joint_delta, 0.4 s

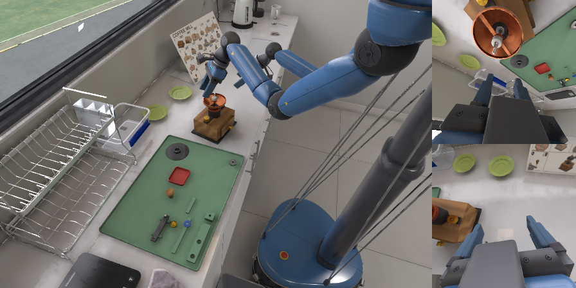R joints 6 8 95 19 -67 -29, 621 -206 1002, 61 24 -75, 36 -93 0, 94. L joints -24 32 83 -26 -103 -118, 631 76 1093, 31 32 -89, -73 68 -1, 46. Torso joints 822. Base. Camera 91 845 1737, 37 -59 -71, -84 -54 1

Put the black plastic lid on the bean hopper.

L586467493526573435500
